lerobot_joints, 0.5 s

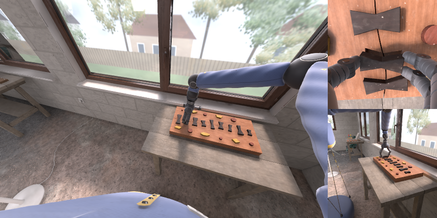R joints 95 16 -116 93 -65 4 -7, 767 10 80, 0 0 -100, -99 11 0, 72, tips 0 -49 176, 15 46 178, -15 46 178. Torso joints 714. Base. Camera 136 20 792, 67 21 -71, 29 -96 0
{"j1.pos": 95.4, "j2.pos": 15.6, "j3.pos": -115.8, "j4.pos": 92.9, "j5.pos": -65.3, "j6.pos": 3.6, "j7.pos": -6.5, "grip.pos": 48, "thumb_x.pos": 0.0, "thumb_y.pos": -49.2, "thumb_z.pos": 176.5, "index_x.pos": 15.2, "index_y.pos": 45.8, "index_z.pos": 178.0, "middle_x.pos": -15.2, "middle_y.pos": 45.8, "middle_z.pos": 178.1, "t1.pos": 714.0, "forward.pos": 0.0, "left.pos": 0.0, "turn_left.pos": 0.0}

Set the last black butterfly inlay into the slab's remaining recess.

{"j1.pos": 94.2, "j2.pos": 18.8, "j3.pos": -115.2, "j4.pos": 95.0, "j5.pos": -61.7, "j6.pos": 2.1, "j7.pos": -8.2, "grip.pos": 38, "thumb_x.pos": 0.0, "thumb_y.pos": -32.9, "thumb_z.pos": 174.4, "index_x.pos": 15.2, "index_y.pos": 33.2, "index_z.pos": 176.1, "middle_x.pos": -15.2, "middle_y.pos": 33.1, "middle_z.pos": 176.2, "t1.pos": 714.1, "forward.pos": 0.0, "left.pos": -0.1, "turn_left.pos": 0.0}
